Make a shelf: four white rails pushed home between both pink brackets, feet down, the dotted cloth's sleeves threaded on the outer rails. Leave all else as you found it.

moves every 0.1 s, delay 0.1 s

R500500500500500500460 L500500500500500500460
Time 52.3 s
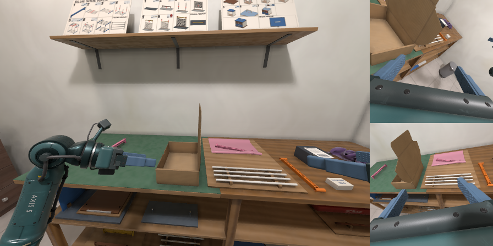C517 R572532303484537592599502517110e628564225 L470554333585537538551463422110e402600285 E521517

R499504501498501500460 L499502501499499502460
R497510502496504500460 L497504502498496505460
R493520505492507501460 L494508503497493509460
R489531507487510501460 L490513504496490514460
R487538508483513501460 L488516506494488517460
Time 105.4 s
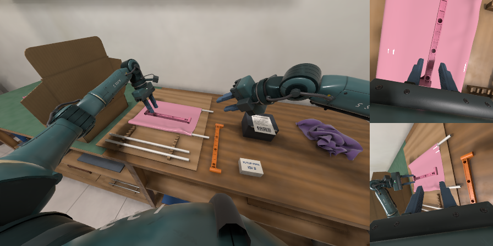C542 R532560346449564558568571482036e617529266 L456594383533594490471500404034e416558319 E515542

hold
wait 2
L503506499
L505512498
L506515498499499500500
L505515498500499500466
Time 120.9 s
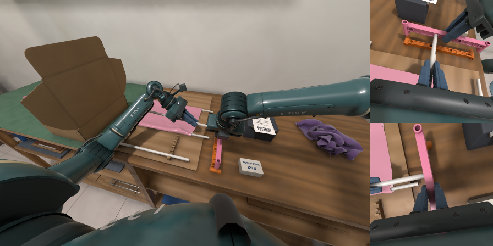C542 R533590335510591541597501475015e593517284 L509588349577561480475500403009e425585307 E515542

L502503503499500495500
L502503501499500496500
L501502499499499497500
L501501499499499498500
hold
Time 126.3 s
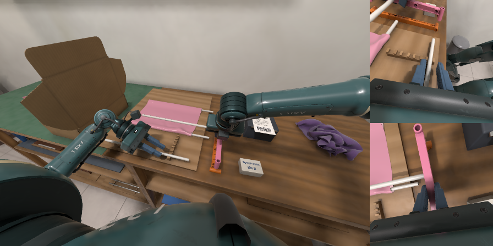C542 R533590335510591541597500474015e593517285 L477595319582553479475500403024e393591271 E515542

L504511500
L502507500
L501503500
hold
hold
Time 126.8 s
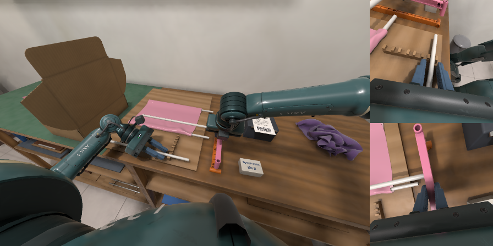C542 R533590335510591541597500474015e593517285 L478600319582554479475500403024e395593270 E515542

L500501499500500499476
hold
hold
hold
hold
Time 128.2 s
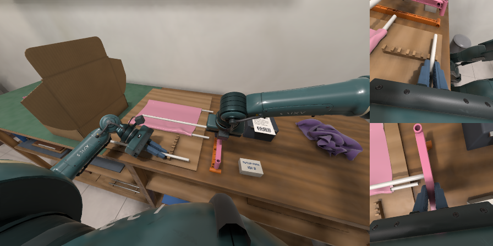C542 R533590335510591541597500474015e593517285 L478600319582554479475500403009e395593270 E515542

L504484503500500500500
L509480507500500502500
L518481515501500503500
L526485522502500504500e524500537
L532489525502500504500
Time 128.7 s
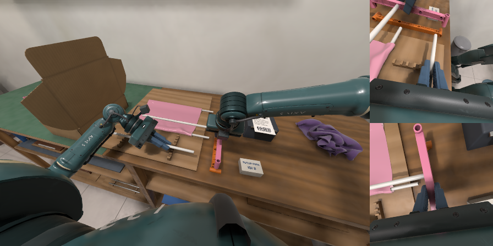C542 R533590335511591541597500474015e593517285 L484591324580556479475500403009e397591279 E515542

L534491524501500504500
L531494518501500503500
L526498510501500502500
L518500503
L511501500
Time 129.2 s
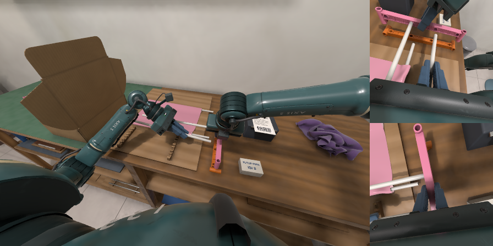C542 R533590335511591541597500474015e593517285 L500588333577561479474500403009e412590296 E515542

L505501499
hold
hold
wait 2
L502500499
L505501499
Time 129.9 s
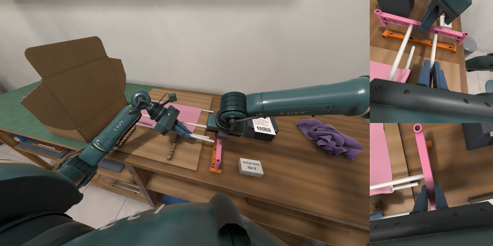C542 R533590335510591541597500474015e593517285 L502588333577561480474500403009e414591297 E515542

L506501499
L506500499
L504499499
L503499499
hold
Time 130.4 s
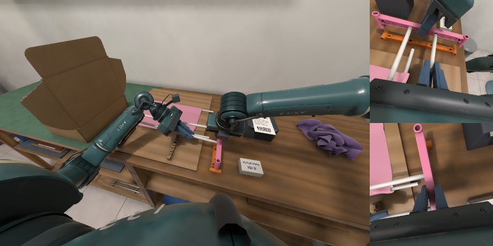C542 R533590335510591541597500474015e593517285 L505589333577561480474500403009e416591297 E515542

L501498500
hold
L501498499
L500501498500500498500
L500502498500500497500
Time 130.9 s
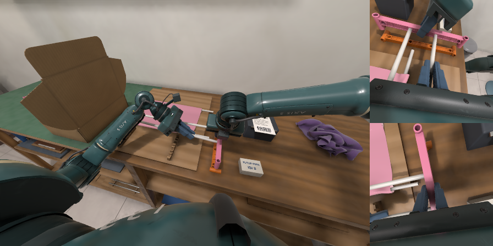C542 R533590335510591541597500474015e593517284 L505588332577561480474500403009e416591298 E515542

L501503501499500496500
L502503503498500496500
L502504501499500496500
L501503499499500497500
hold
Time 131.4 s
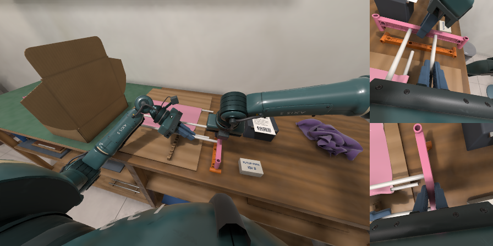C542 R533590335510591541597500474015e593517284 L506590332581555479474501403009e416593295 E515542

hold
hold
L503500499
L506500498
L510500497
L512500496
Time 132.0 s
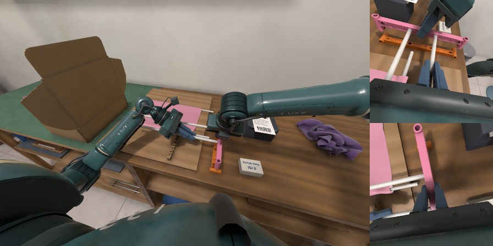C542 R534590335511591541597500474015e594517284 L507590332581554479475500403009e416594294 E515542

L513500496500500499500
L511500496
L509499497
hold
hold
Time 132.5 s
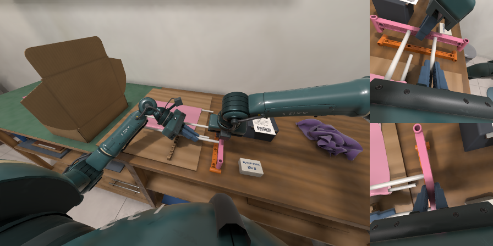C542 R535590335511591541597500474015e594517284 L510590331582554479475500403009e418594295 E515542

hold
L502499498
L498499499
L495500501e499502497
L494500502
L495500502
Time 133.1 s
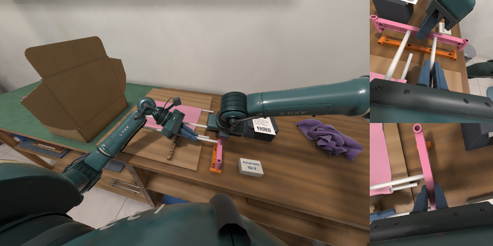C542 R533590335511591541597500474015e593517285 L508590331582554479475500403009e417594294 E515542

hold
hold
hold
L498500501500500500515
hold
hold
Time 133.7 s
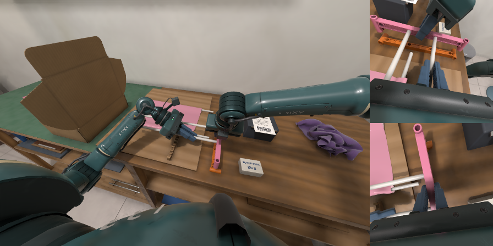C542 R533590335511591541597500474015e593517285 L507590332582554479474500403014e417594294 E515542

hold
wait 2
L500499500
hold
L498494500
L495487501
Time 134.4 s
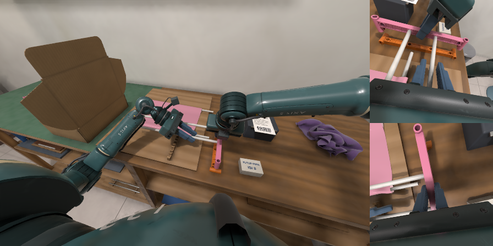C542 R533590335511591541597500474015e593517285 L507590332582553478474500403024e417594294 E515542

L491480504
R500500498 L486476507
R500500493 L485478512501500502505
R501501485 L488486519502500506500
R501502475 L497500524503500511500
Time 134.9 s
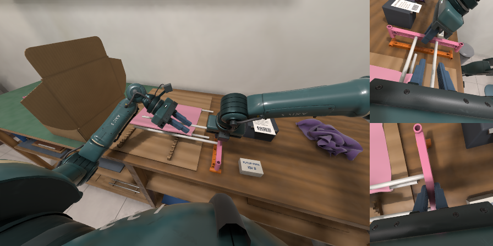C542 R533590333511591541597500474015e593517284 L501579336581555479475501403029e415589299 E515542

R501504466 L509515524504500517497
R500506462e506496495 L516525519504500518500
R500507463 L517529513504500514500
R498507469 L512528507503499508500
R498507478 L507521502
